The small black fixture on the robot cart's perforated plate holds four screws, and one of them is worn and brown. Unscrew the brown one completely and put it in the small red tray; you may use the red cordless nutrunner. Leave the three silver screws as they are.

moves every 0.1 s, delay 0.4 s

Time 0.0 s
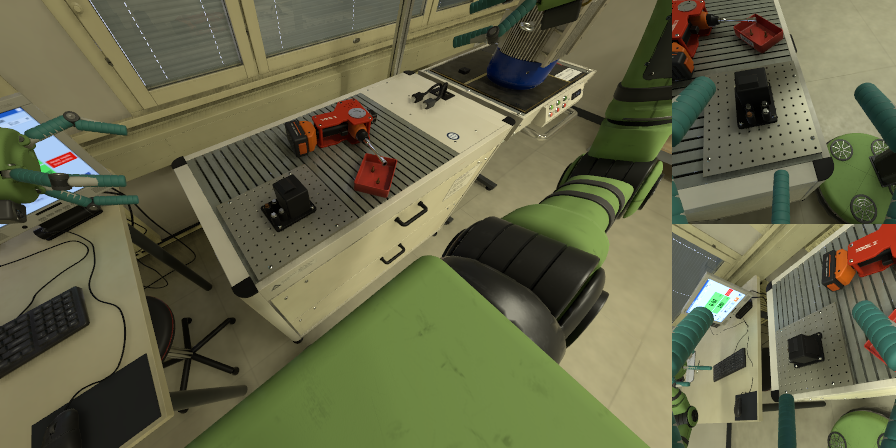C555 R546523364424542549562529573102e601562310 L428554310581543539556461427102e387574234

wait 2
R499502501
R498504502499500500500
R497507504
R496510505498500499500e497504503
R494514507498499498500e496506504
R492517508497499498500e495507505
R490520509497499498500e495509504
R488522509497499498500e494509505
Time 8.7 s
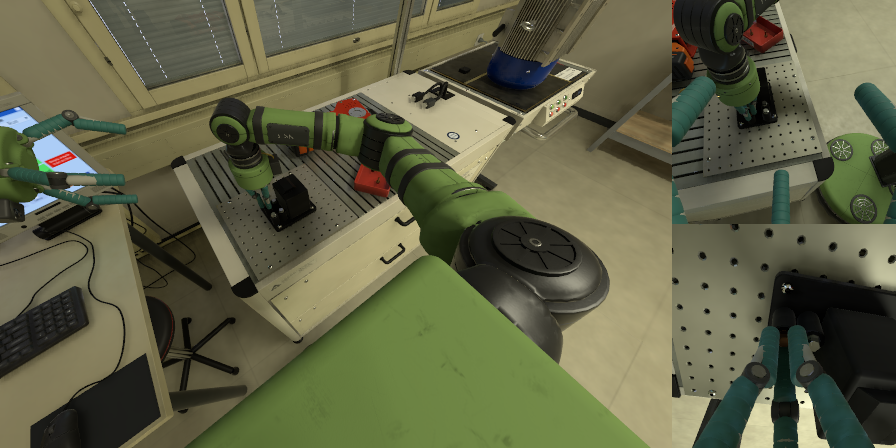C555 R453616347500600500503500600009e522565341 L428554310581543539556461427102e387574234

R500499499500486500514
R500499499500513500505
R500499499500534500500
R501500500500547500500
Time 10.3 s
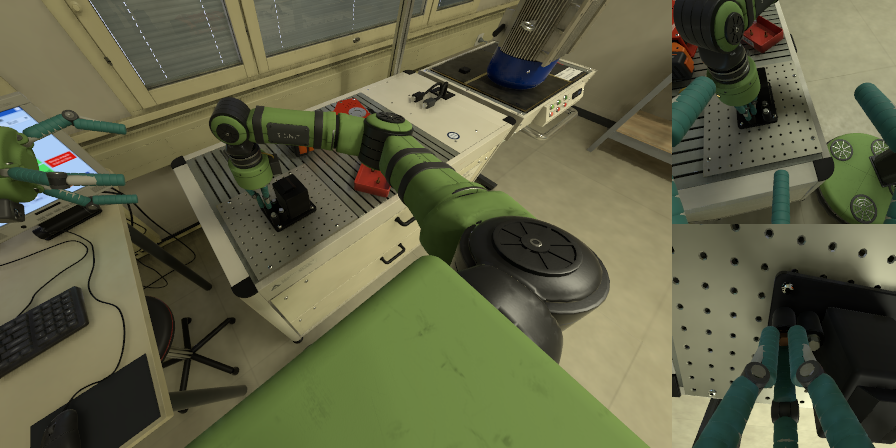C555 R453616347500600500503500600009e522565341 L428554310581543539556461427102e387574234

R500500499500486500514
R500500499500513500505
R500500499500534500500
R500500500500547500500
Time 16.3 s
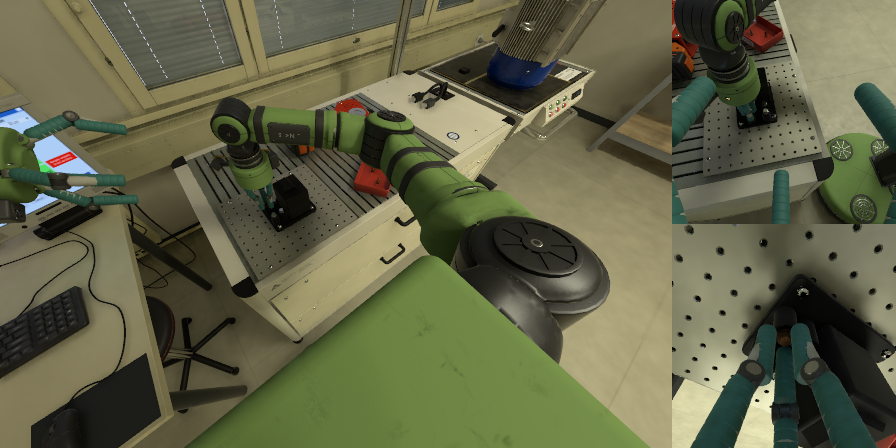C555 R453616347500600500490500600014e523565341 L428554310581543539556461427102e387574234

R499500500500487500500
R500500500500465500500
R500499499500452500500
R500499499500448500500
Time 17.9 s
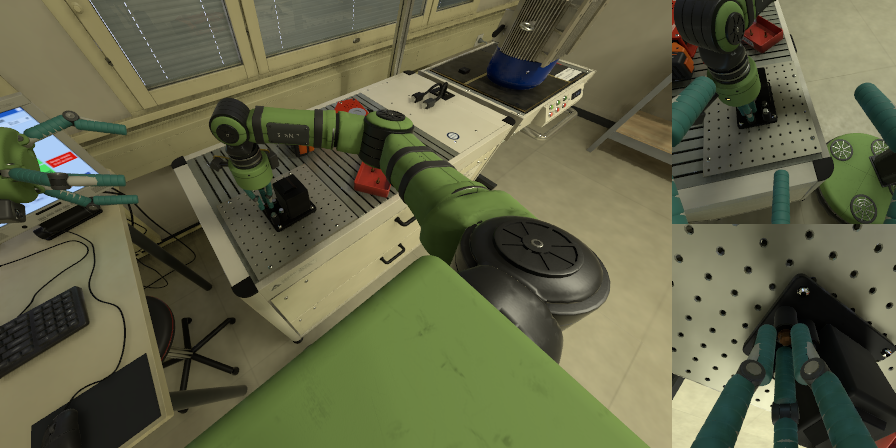C555 R453616347500600500491500600014e522565341 L428554310581543539556461427102e387574234

R500500500500487500500
R500500500500465500500
R500500499500452500500
R500500499500448500500
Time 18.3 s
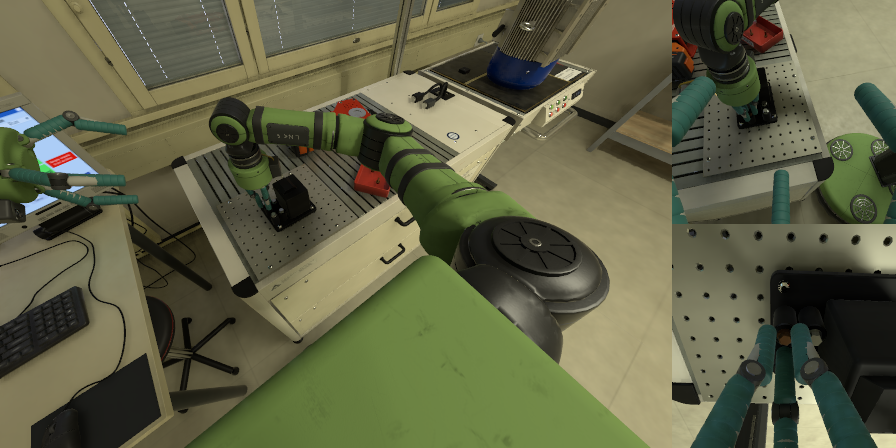C555 R453616347500600500536500593014e522566341 L428554310581543539556461427102e387574234

R500500499500448500500
R500500500499450500500
R500500500499465500500
R500500500500485500514
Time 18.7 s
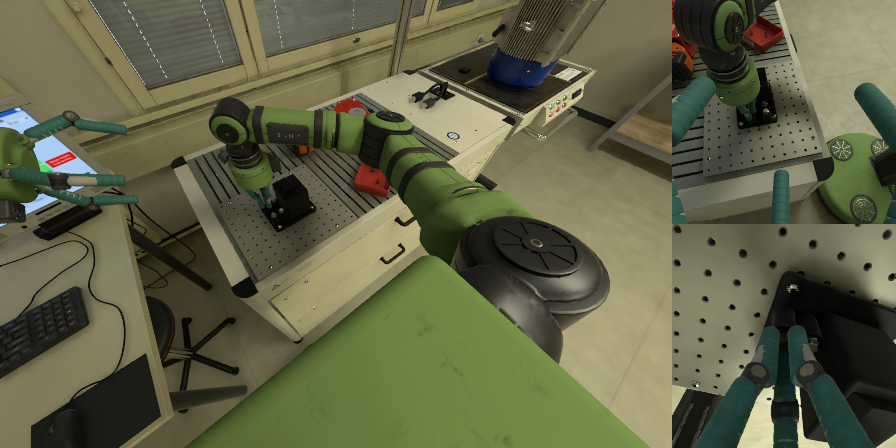C555 R453616347500600500487500599009e522565341 L428554310581543539556461427102e387574234

R500500499500513500505
R500500500500535500500
R500500500500548500500
R500500501500552500500
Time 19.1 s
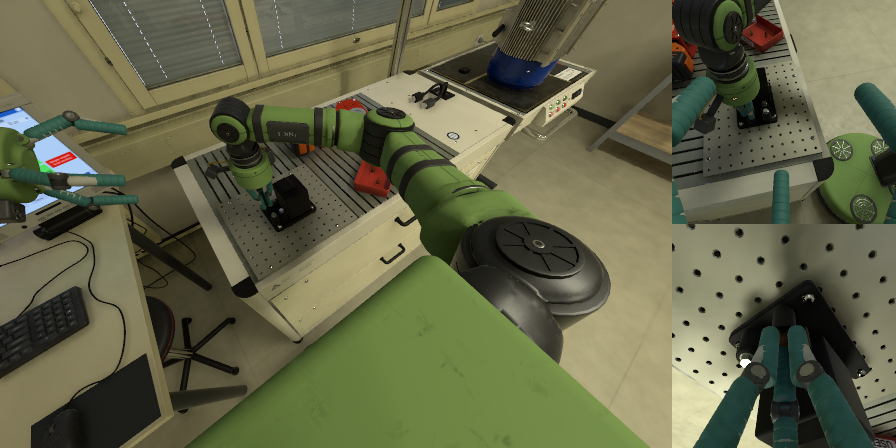C555 R453616347500600500445500583012e522564341 L428554310581543539556461427102e387574234

R499500500500552500500
R500500500500549500500
R500500500500534500500
R500500500500515500486
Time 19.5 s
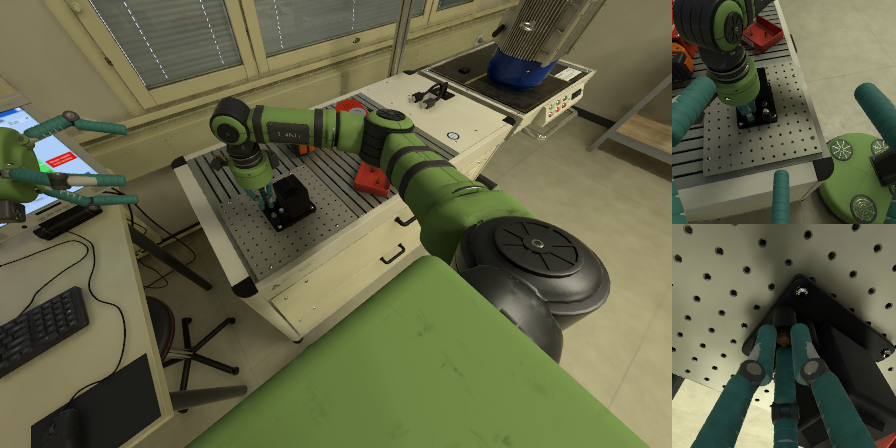C555 R453616347500600500491500600014e522565341 L428554310581543539556461427102e387574234

R500500500500488500500
R500500500500466500500
R500500499500452500500
R500500499500448500500
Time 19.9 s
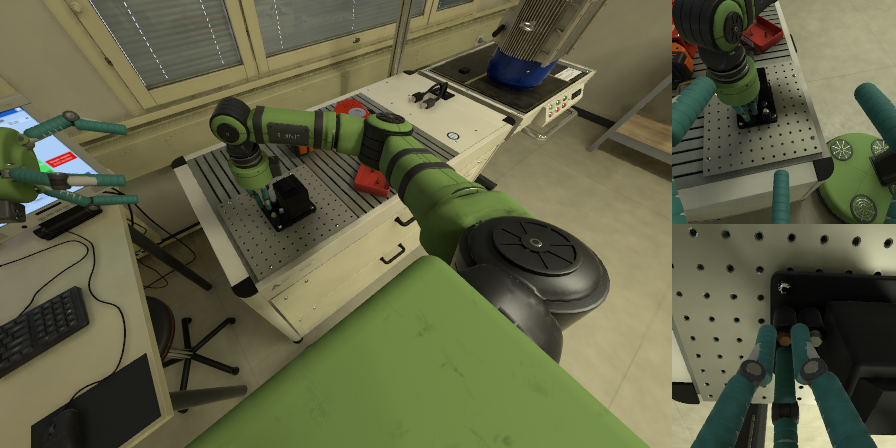C555 R453616347500600500535500594014e522566341 L428554310581543539556461427102e387574234

R500500499500447500500
R500500499500450500500
R500500499500465500500
R500500499500486500514
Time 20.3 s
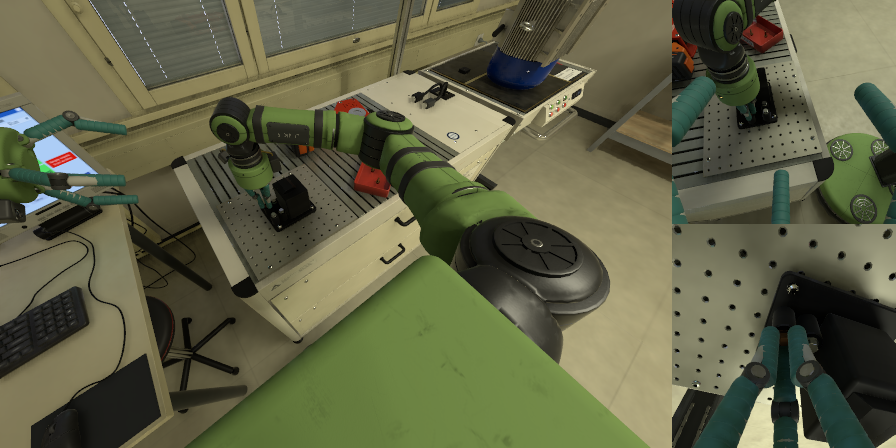C555 R453616347500600500487500599009e522564341 L428554310581543539556461427102e387574234

R500500499500513500505
R500500500500534500500
R500500501500547500500
R500500501500552500500
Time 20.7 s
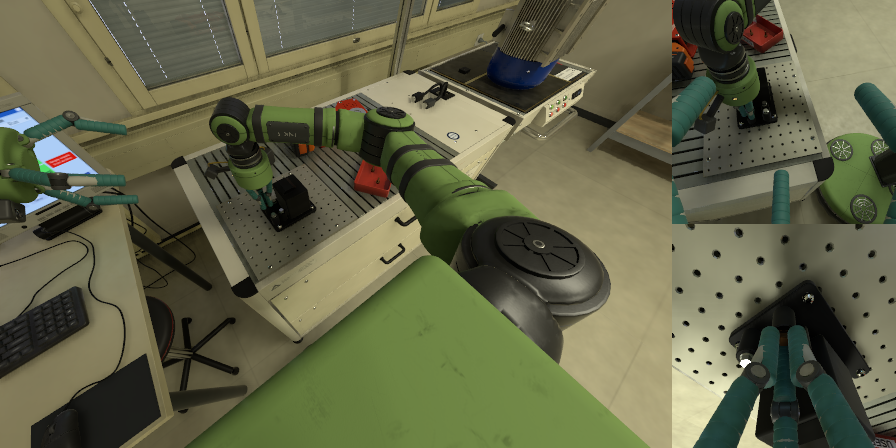C555 R453616347500600500445500583012e522563341 L428554310581543539556461427102e387574234

R500500500500553500500
R500499500500550500500
R500500500500534500500
R500500500500514500486
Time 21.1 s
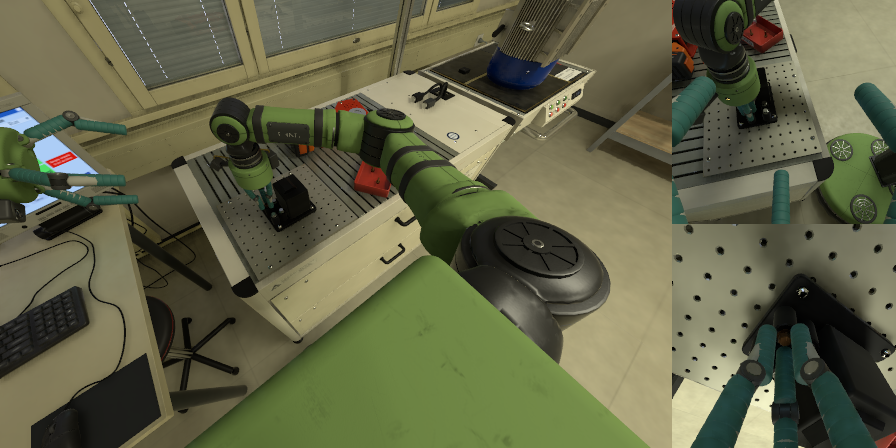C555 R453616347500600500491500600014e522564341 L428554310581543539556461427102e387574234

R500500500500487500500
R500499500500466500500
R500499499500452500500
R500499499500448500500
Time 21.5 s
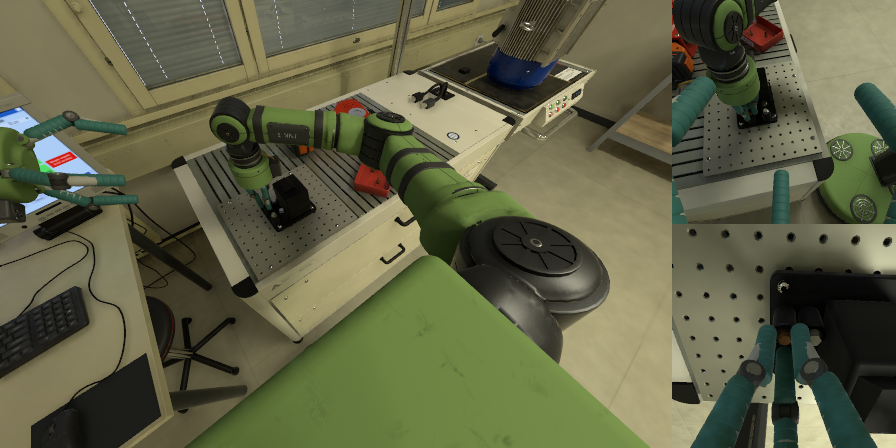C555 R453616347500600500535500594011e522565341 L428554310581543539556461427102e387574234

R500499499500447500500
R500499499500450500500
R500499499500466500500
R500499499500486500514
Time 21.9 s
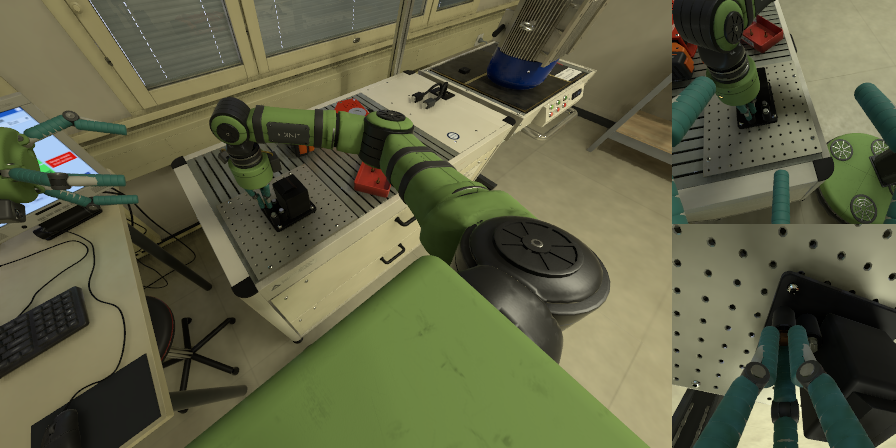C555 R453616347500600500487500599009e522564341 L428554310581543539556461427102e387574234

R500499499500513500505
R500500499500534500500
R500501500500547500500
R500501501500552500500
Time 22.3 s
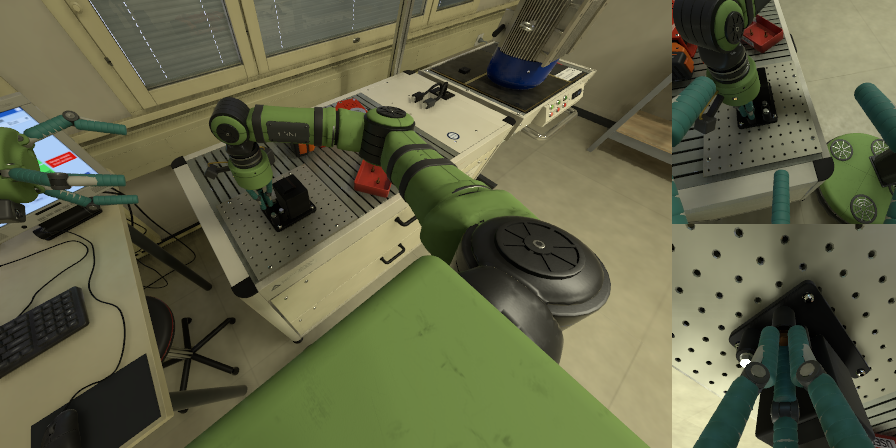C555 R453616347500600500445500583010e522563341 L428554310581543539556461427102e387574234

R500500501500553500500e500508498
R500500500500550500500
R500500500500534500500
R500500500500514500486
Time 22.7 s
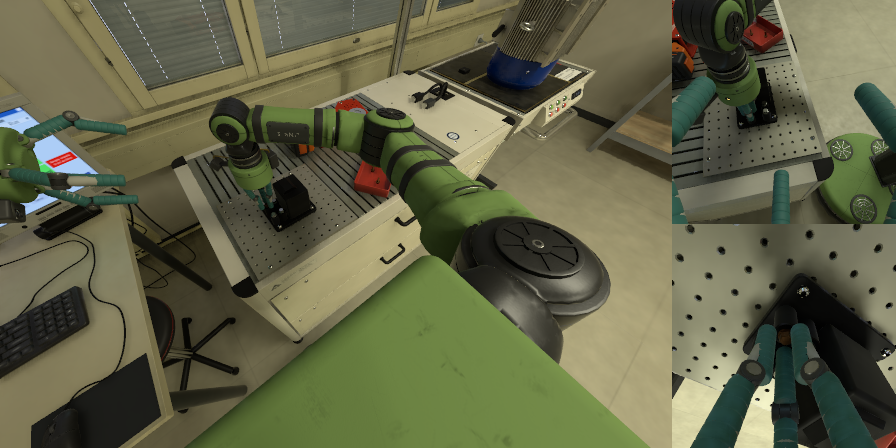C555 R453616347500600500491500600014e522564341 L428554310581543539556461427102e387574234

R500500500500487500500
R500500500500466500500
R500500499500453500500
R500500499500448500500
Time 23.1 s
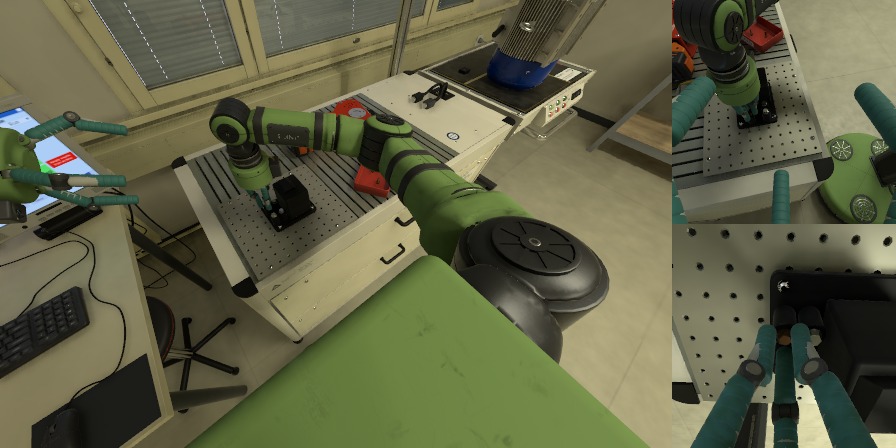C555 R453616347500600500535500594012e522566341 L428554310581543539556461427102e387574234

R500499499500447500500
R500499499500450500500
R501499499500465500500
hold
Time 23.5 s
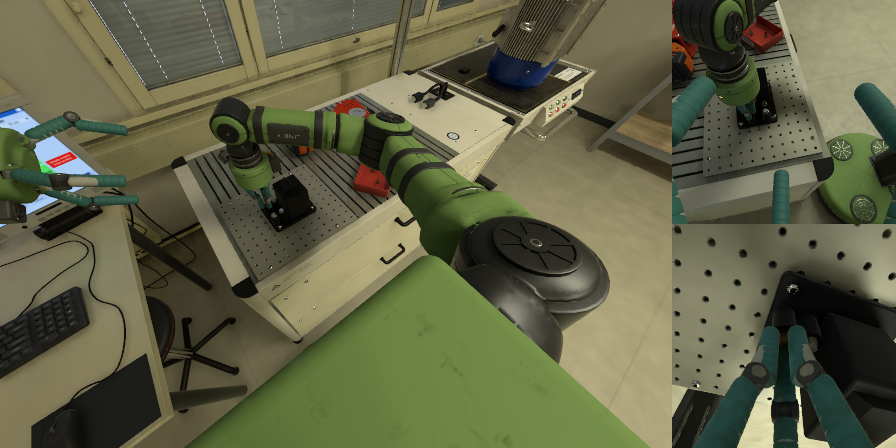C555 R453616347500600500487500599009e522565341 L428554310581543539556461427102e387574234

hold
hold
hold
R500499499500518500515
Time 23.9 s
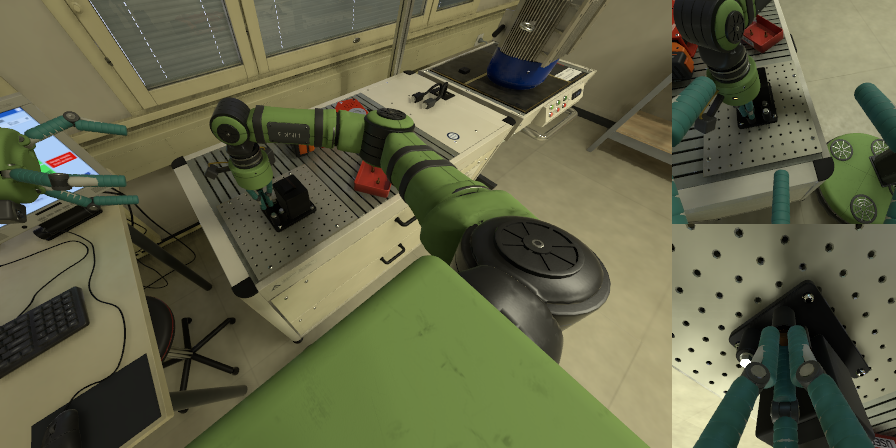C555 R453616347500600500444500583009e523564341 L428554310581543539556461427102e387574234

R500499500500537500505
R500499500500550500500
R500500501500553500500
R500501500500552500500
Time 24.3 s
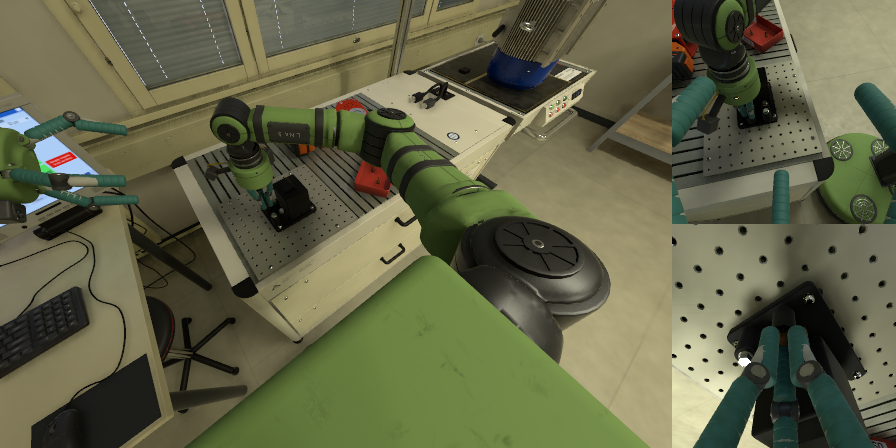C555 R453616347500600500447500585010e523564341 L428554310581543539556461427102e387574234

R500501500500549500500
R500500500500534500500
R500500500500515500486
R500500500500487500500
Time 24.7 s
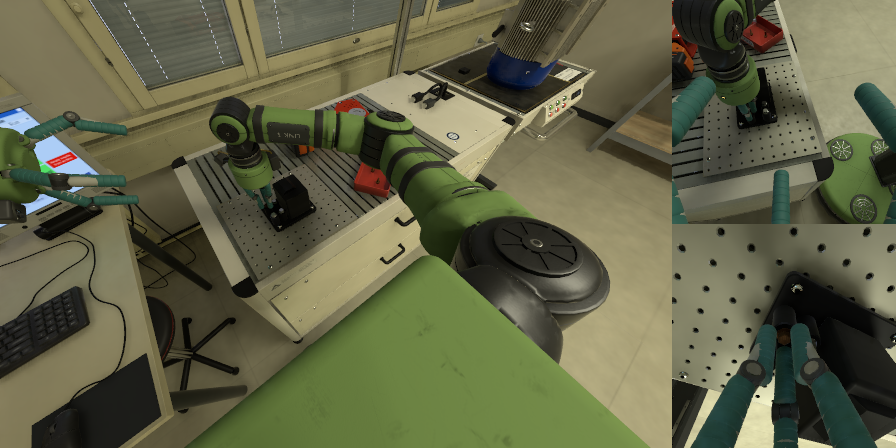C555 R453616347500600500507500600014e522565341 L428554310581543539556461427102e387574234

R500501500500466500500
R500500500500452500500
R500500500500448500500
R500500500500447500500
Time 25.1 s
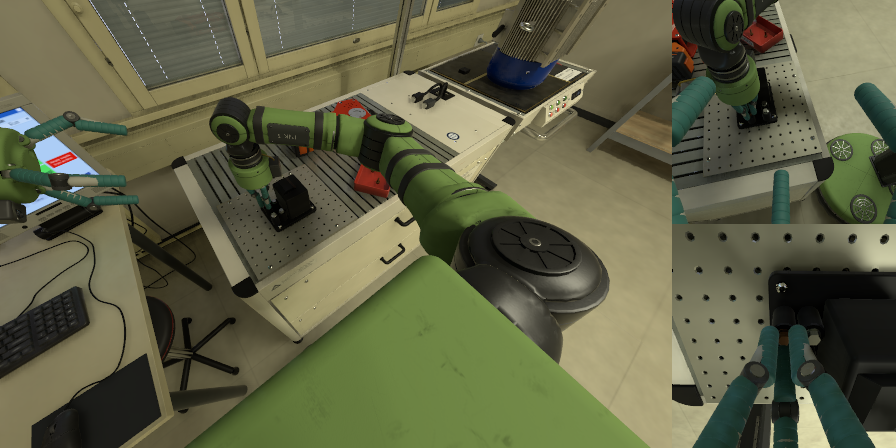C555 R453616347500600500531500595009e522566341 L428554310581543539556461427102e387574234

R500500500500451500500
R500500500500466500500
R499500500500486500515
R499500500500513500505
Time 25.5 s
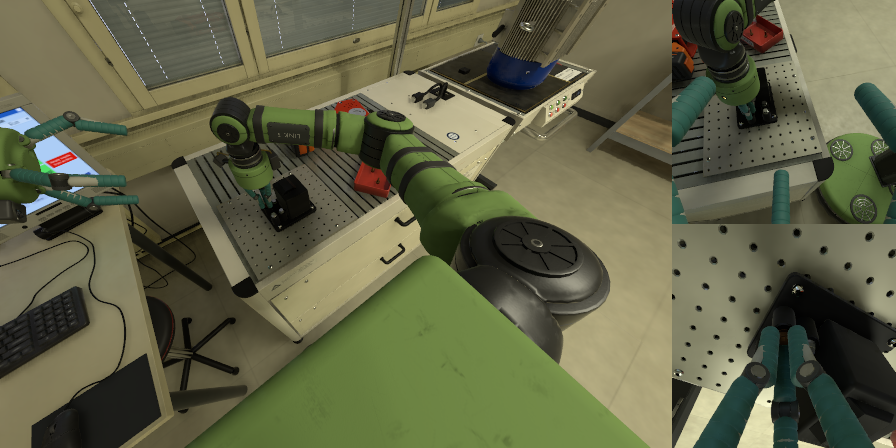C555 R453616347500600500471500596009e522564341 L428554310581543539556461427102e387574234

R499500500500534500500
R500501500500547500500
R501500500500551500500
R500500499500552500500
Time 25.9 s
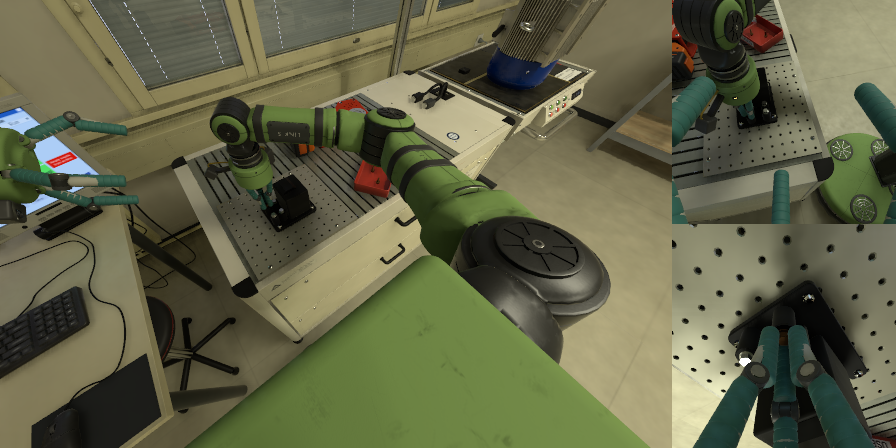C555 R453616347500600500449500586015e522564341 L428554310581543539556461427102e387574234

R500500499500550500500
R500500500500535500500
R500500501500515500486
R500500501500487500500
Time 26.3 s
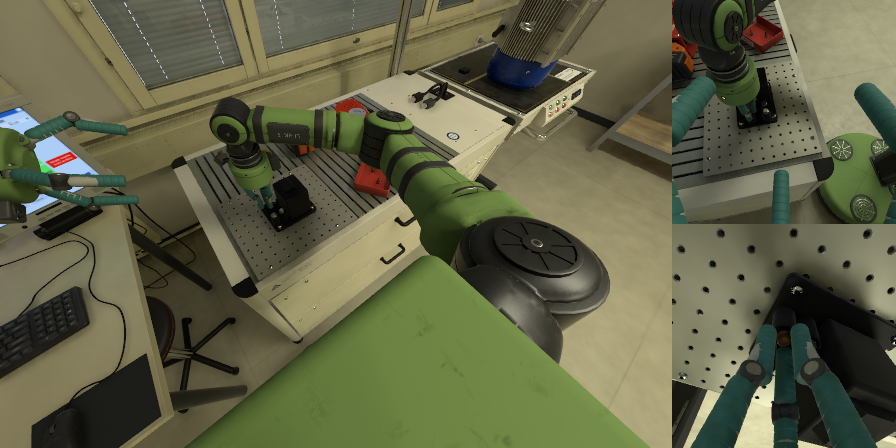C555 R453616347500600500507500600014e522565341 L428554310581543539556461427102e387574234

R500500500500465500500
R500500500500452500500
R500500499500448500500
R500499499500447500500
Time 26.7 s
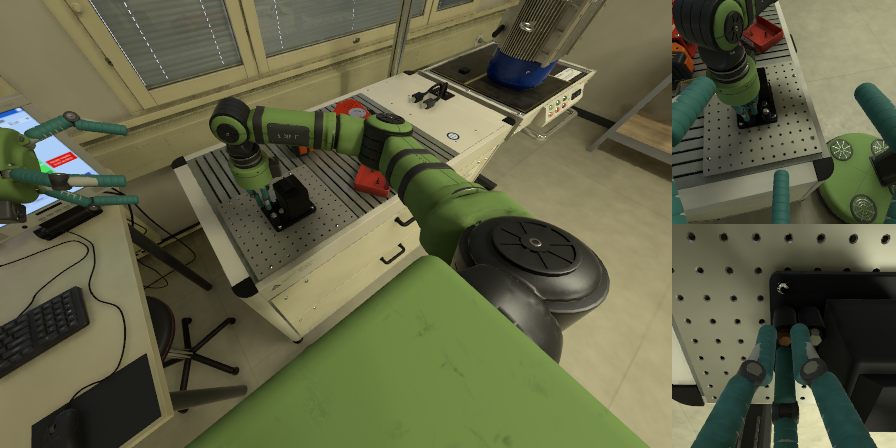C555 R453616347500600500531500595010e522566341 L428554310581543539556461427102e387574234

R500499499500450500500
R500499499500466500500
R500499499500486500514
R500500499500513500505
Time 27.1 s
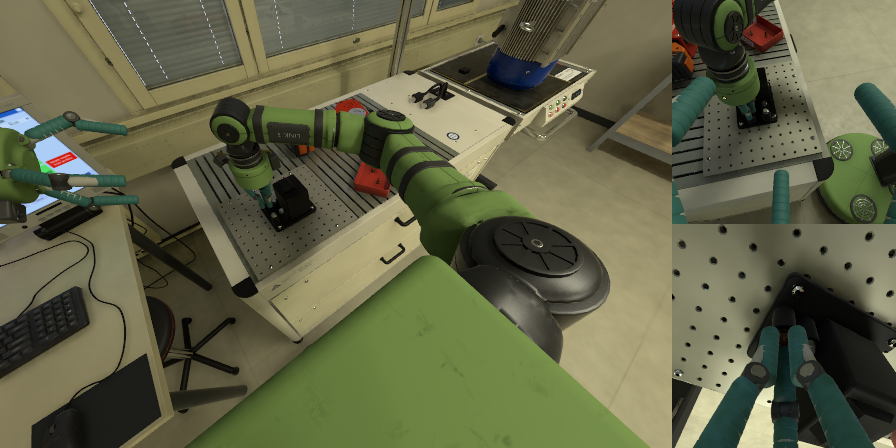C555 R453616347500600500471500596009e523564341 L428554310581543539556461427102e387574234

R500500500500534500500
R500501500500547500500
R500500501500552500500
R500500500500553500500
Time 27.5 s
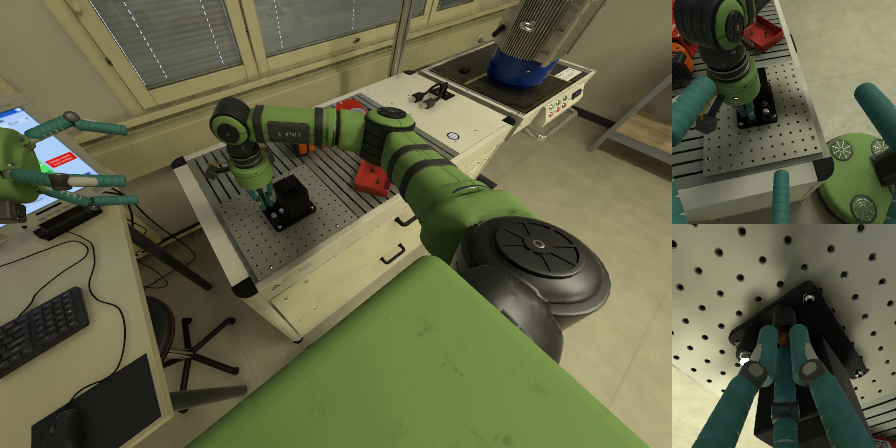C555 R453615347500600500449500586023e523563341 L428554310581543539556461427102e387574234

R500500500500550500500
R500500500500534500500
R500500500500514500486
R500500500500487500500
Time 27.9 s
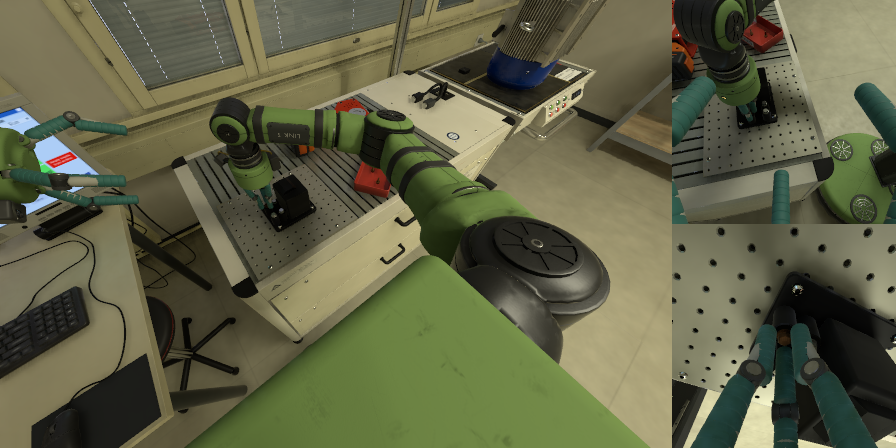C555 R453616347500600500507500600014e522565341 L428554310581543539556461427102e387574234

R500500500500466500500
R500500499500452500500
R500500500500448500500
R500500500500447500500
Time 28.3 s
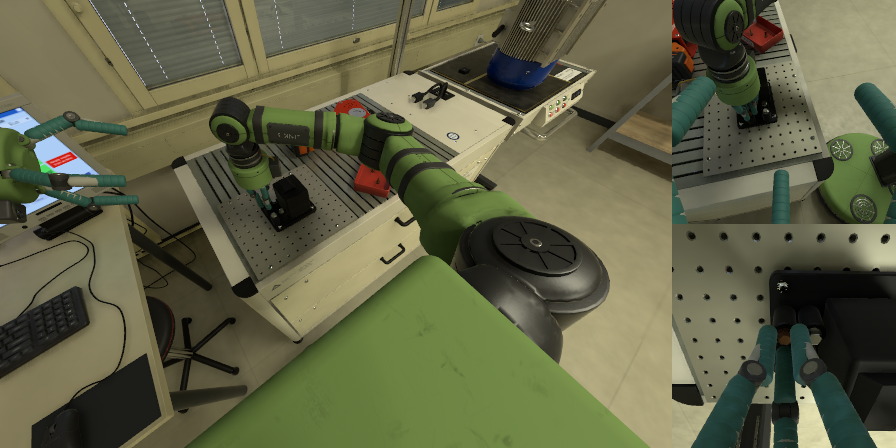C555 R453616347500600500531500595010e522565341 L428554310581543539556461427102e387574234

R500500500500450500500
R500500500500466500500
R500500500500486500514
R500500500500513500505
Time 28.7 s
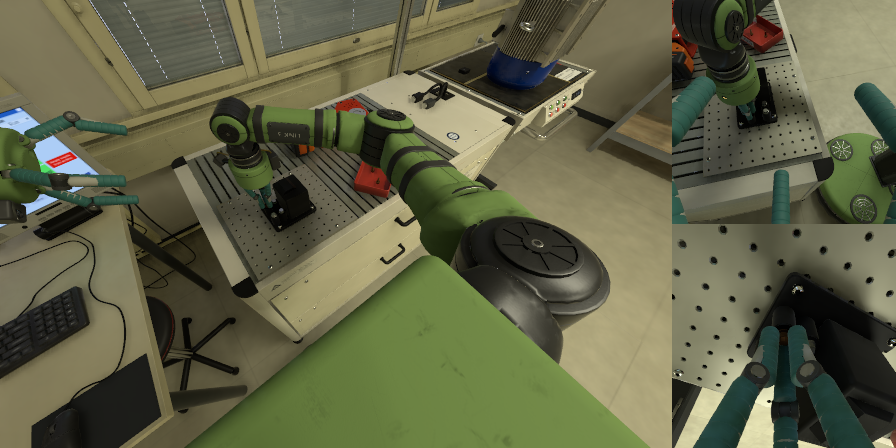C555 R453616347500600500471500596009e523564341 L428554310581543539556461427102e387574234

R500500500500534500500
R500500500500547500500
R500500500500552500500
R500500500500553500500
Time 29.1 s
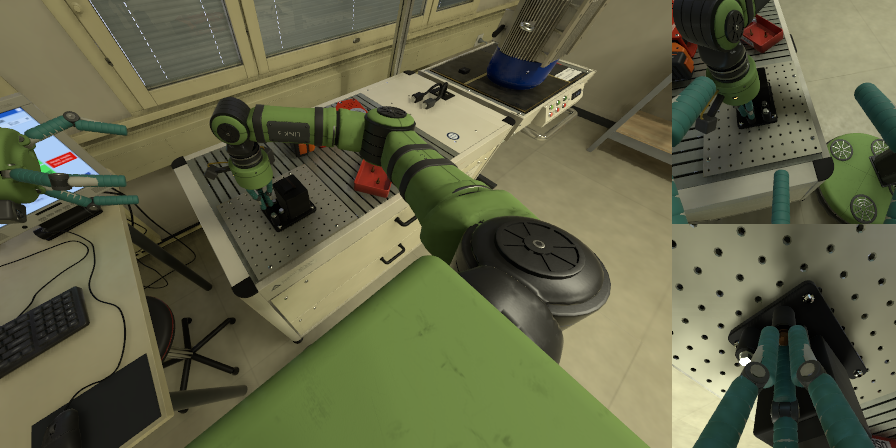C555 R453616347500600500449500586015e523563341 L428554310581543539556461427102e387574234

R499500500500550500500
R499500500500534500500
R500500500500514500486
R500500500500487500500
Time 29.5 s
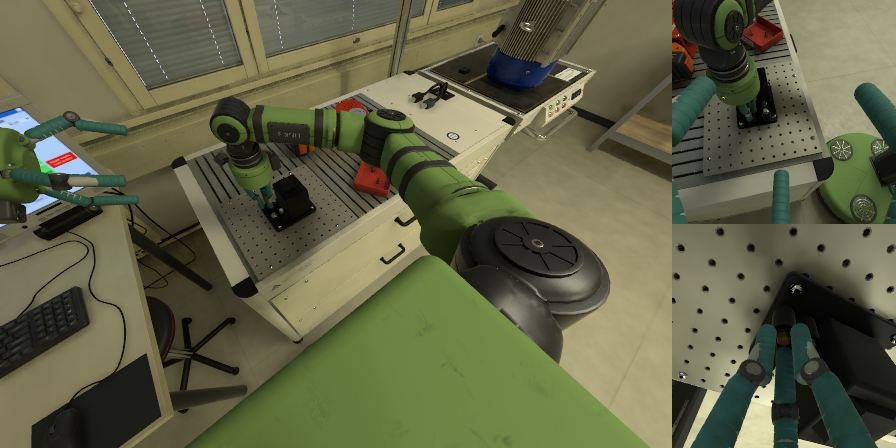C555 R453616347500600500507500600014e522565341 L428554310581543539556461427102e387574234

R501500500500466500500
R500500500500452500500
R500500500500448500500
R500500500500447500500
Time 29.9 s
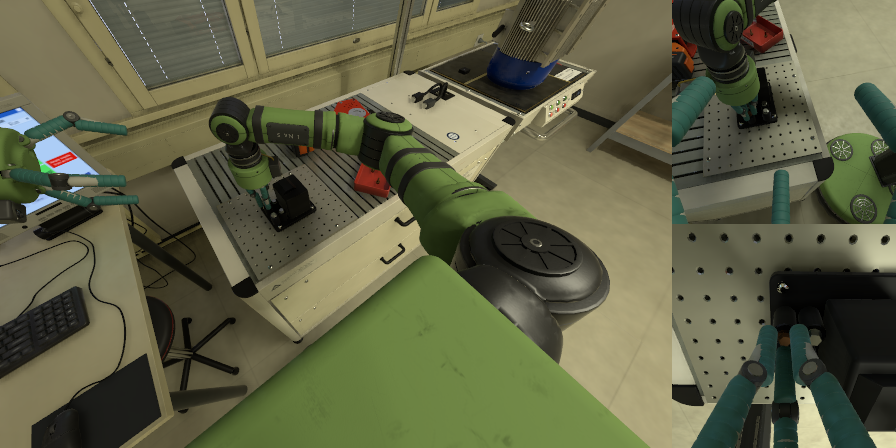C555 R453616347500600500531500595010e522565341 L428554310581543539556461427102e387574234

R500500500500450500500
R500500500500465500500
R500500500500486500514
R500500500500513500505
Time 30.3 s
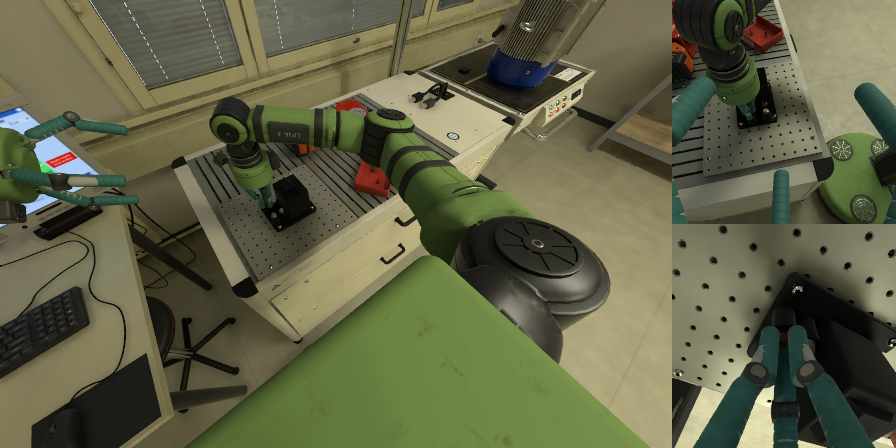C555 R453616347500600500471500596009e523564341 L428554310581543539556461427102e387574234

R500500500500535500500
R500500500500548500500
R500501500500552500500
R500500500500552500500
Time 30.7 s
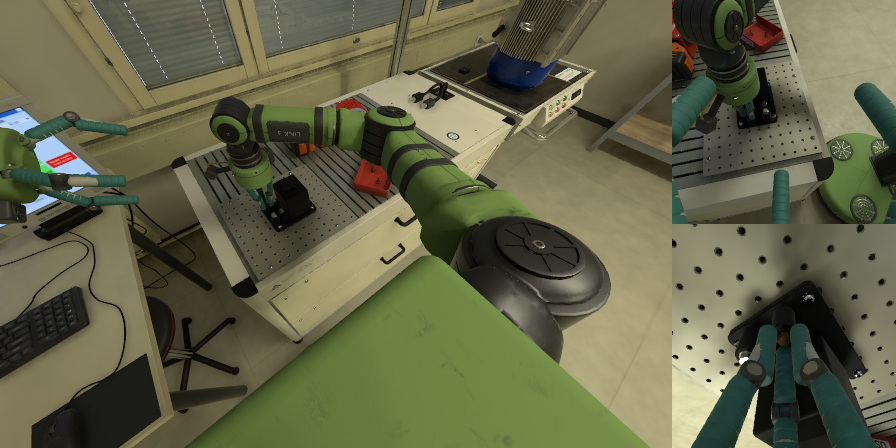C555 R453616347500600500449500586019e523563341 L428554310581543539556461427102e387574234

R500500500500549500500
R500500500500534500500e499508498
R500500500500515500486
R500500500500487500500
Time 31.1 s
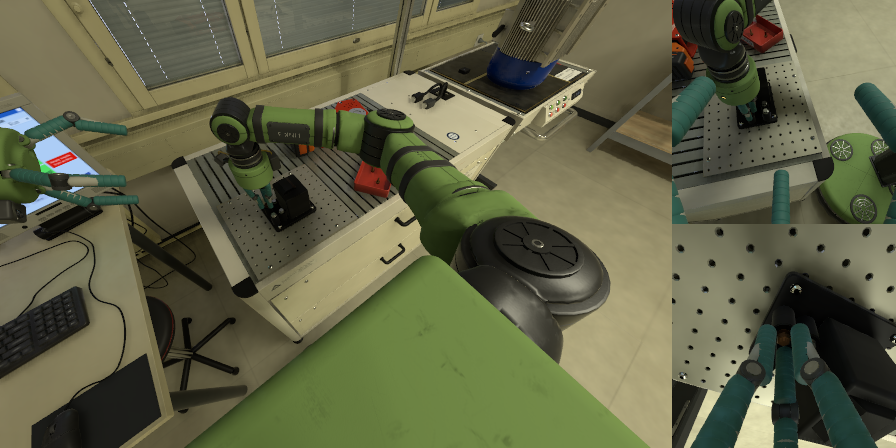C555 R453616347500600500507500600014e522565341 L428554310581543539556461427102e387574234

R500500500500466500500
R500500500500452500500
R500499500500448500500
R500499500500447500500
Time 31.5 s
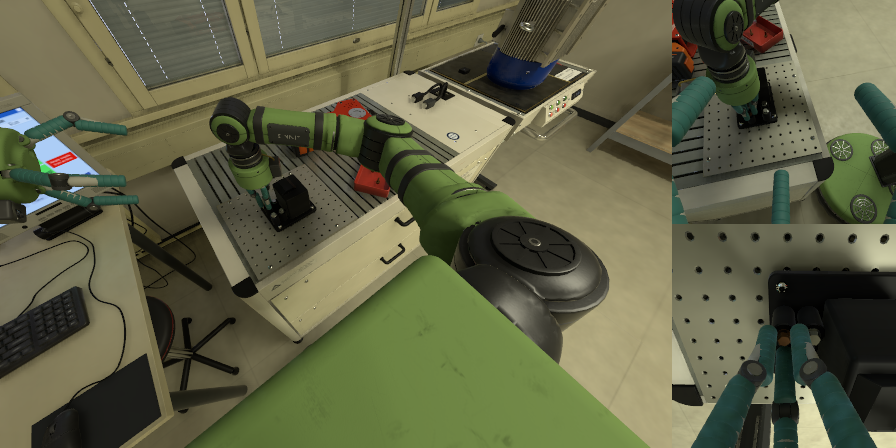C555 R453616347500600500531500595010e522566341 L428554310581543539556461427102e387574234

R500499500500451500500
R500499500500466500500
R500499500500483500500
hold
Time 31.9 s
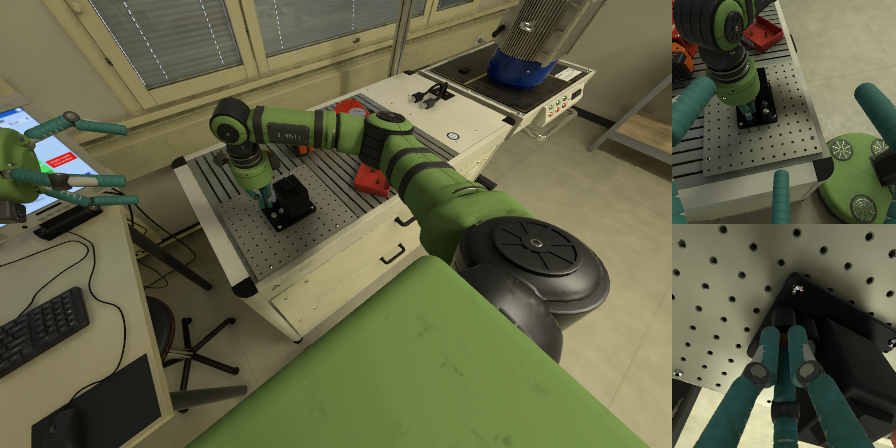C555 R453616347500600500471500596009e522565341 L428554310581543539556461427102e387574234

hold
hold
hold
hold
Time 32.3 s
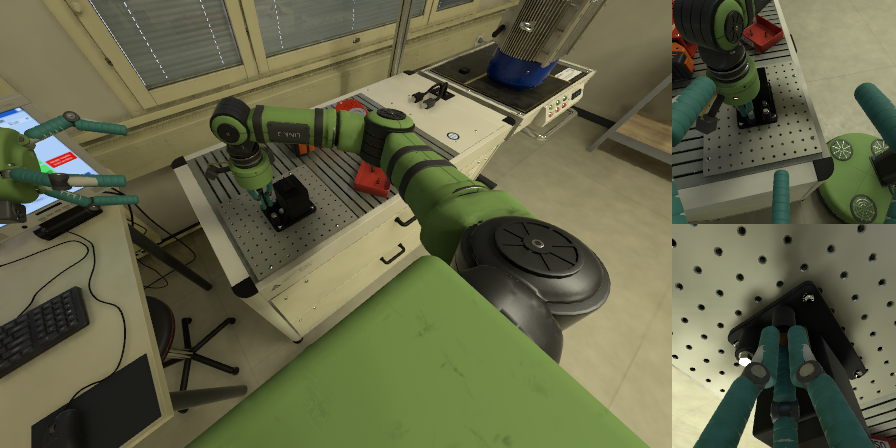C555 R453616347500600500444500583009e522564341 L428554310581543539556461427102e387574234

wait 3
R500498500500518500515
R500498500500536500505
R500498500500549500500
R500498499500552500500
R500498499500552500500
R501500499500549500500
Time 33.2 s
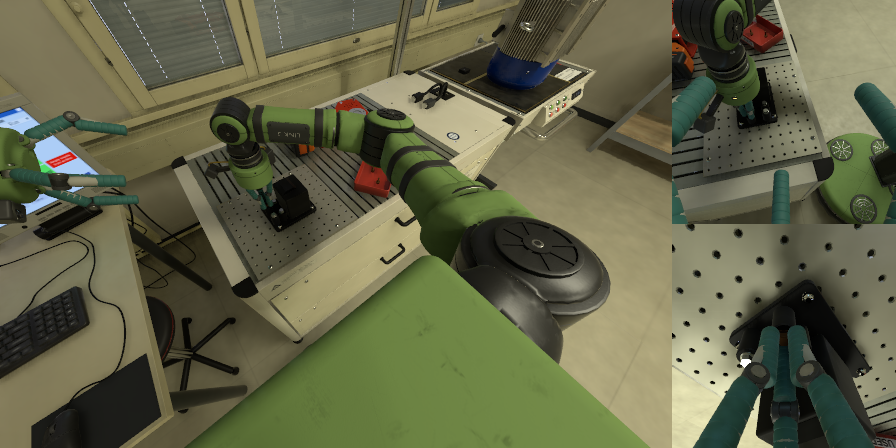C555 R453616347500600500460500592009e523564341 L428554310581543539556461427102e387574234

R500501500500534500500
R500501500500515500486
R500500500500487500500
R500500499500466500500
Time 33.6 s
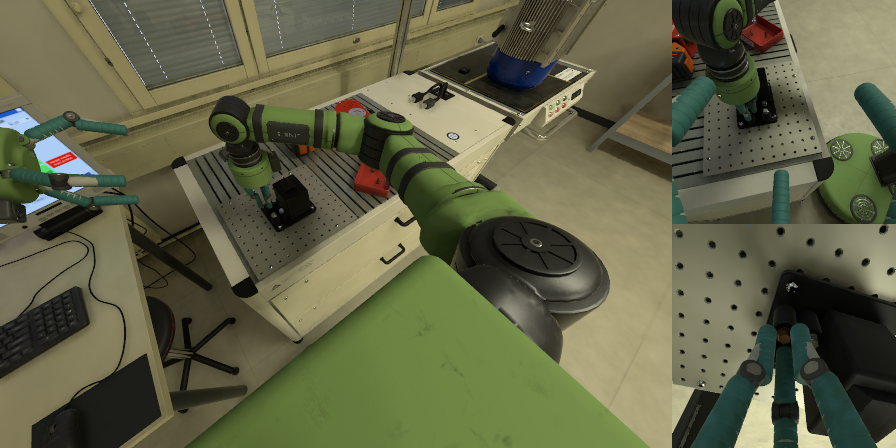C555 R453615347500600500522500598014e522566341 L428554310581543539556461427102e387574234

R500500499500452500500
R500500499500448500500
R500500499500447500500
R500500500500450500500
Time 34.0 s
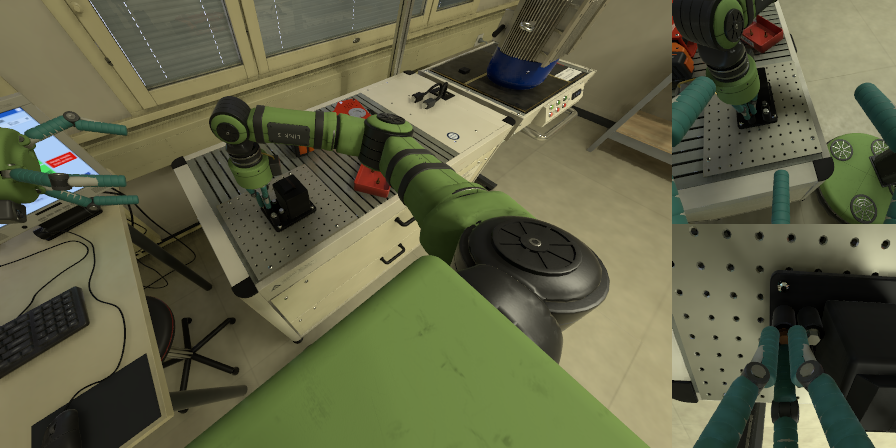C555 R453615347500600500519500598009e522566341 L428554310581543539556461427102e387574234

R500500500500465499500
R500500500500486499515
R500500500500513500505
R500500500500535500500
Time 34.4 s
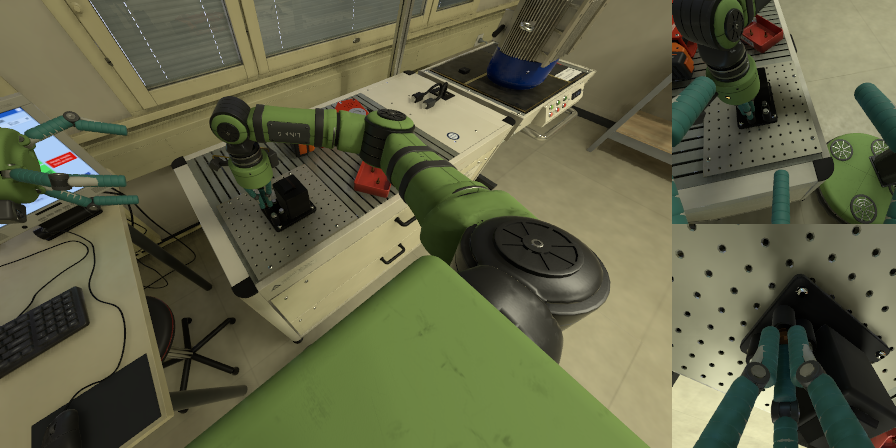C555 R453615347500600500457500590009e523564341 L428554310581543539556461427102e387574234

R500500500500548500500
R500500500500552500500
R500500500500552500500
R500500500500549500500
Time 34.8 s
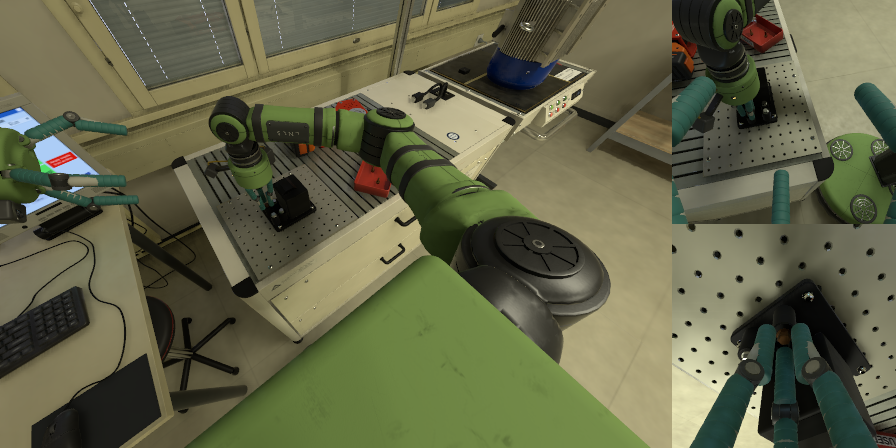C555 R453615347500600500460500592014e522564341 L428554310581543539556461427102e387574234

R500500500500534500500
R500500500500515500486
R500500500500487500500
R500500500500466500500
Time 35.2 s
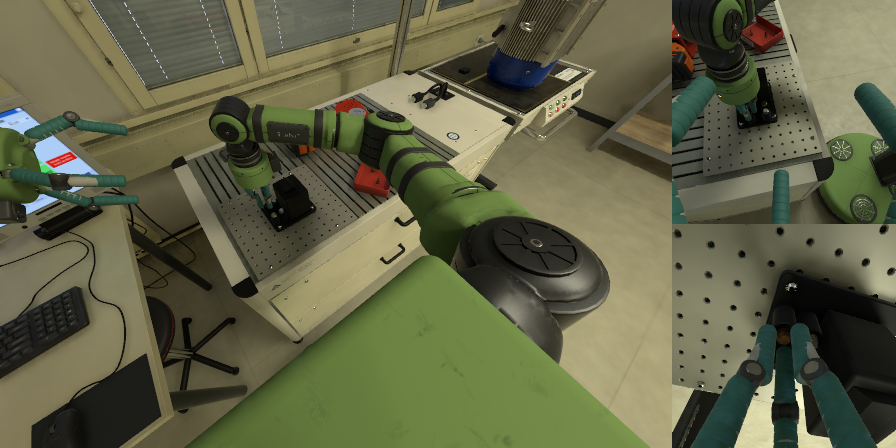C555 R453615347500600500522500598014e522565341 L428554310581543539556461427102e387574234

R500500500500452500500
R500500499500448500500
R500500499500447500500
R500500499500450500500
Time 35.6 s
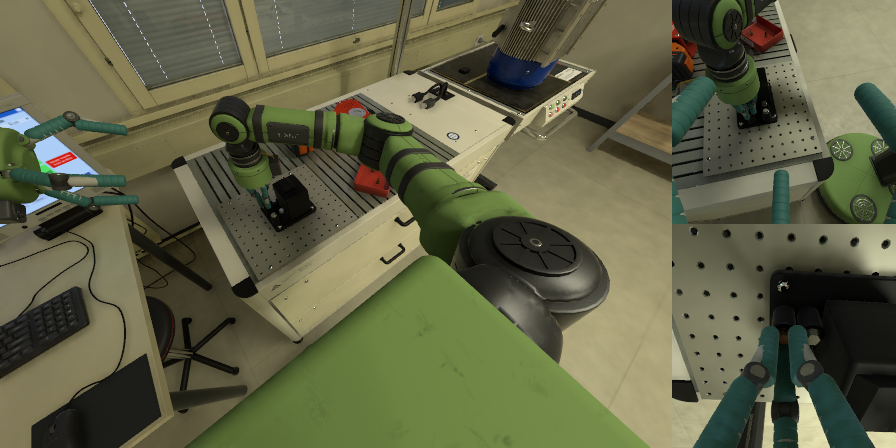C555 R453615347500600500519500598009e522565341 L428554310581543539556461427102e387574234

R500500499500465500500
R500500499500486500514
R500500499500513500505
R500500500500535500500
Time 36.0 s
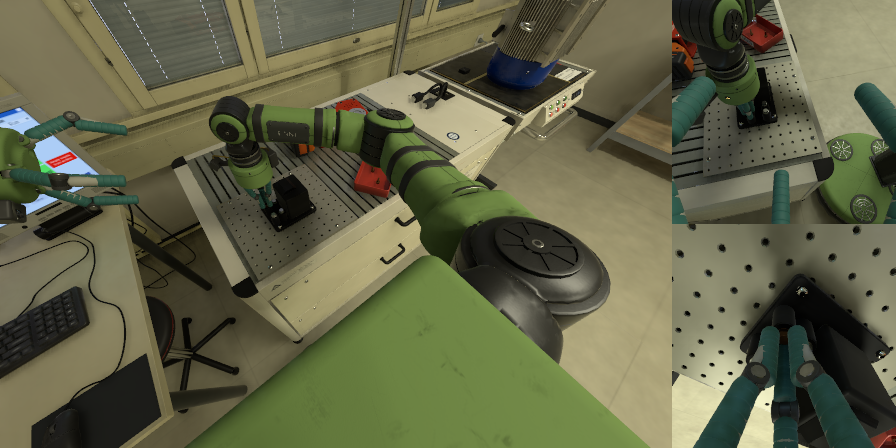C555 R453615347500600500457500590009e522564341 L428554310581543539556461427102e387574234

R500500500500548500500
R500500501500552500500
R500500500500552500500
R500500500500549500500
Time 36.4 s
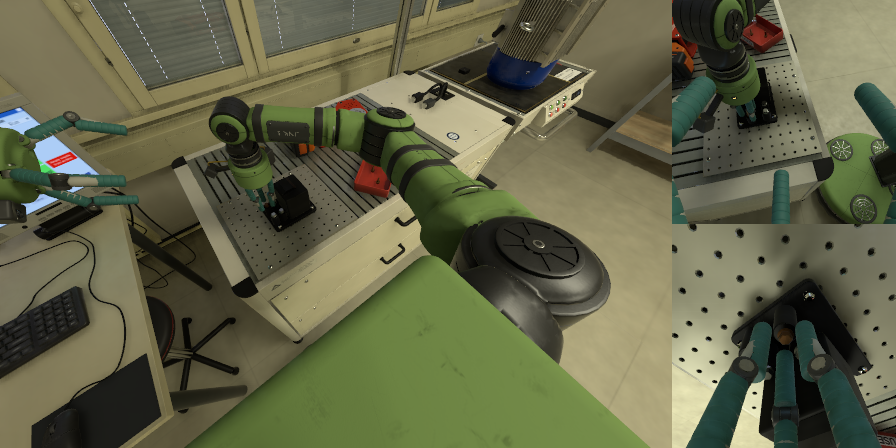C555 R453615347500600500460500592014e522564341 L428554310581543539556461427102e387574234

R500500500500534500500
R500500500500514500486
R500500500500487500500
R500500500500466500500
